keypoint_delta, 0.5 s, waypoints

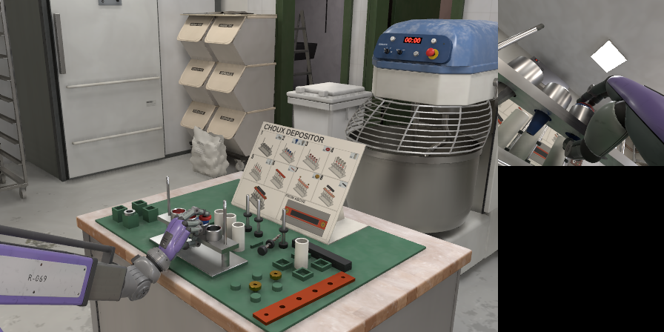R -124 556 1250, 77 13 63, 10 -99 9, 56, tips 15 13 122, 24 85 122, 6 84 123, -9 31 78, -18 32 70. Base. Camera 1550, 0 30 95, 100 0 0

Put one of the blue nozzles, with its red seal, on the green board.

R503498502497509499501500502t500497500i500501501m500503500r500500499l500500501 B500500500
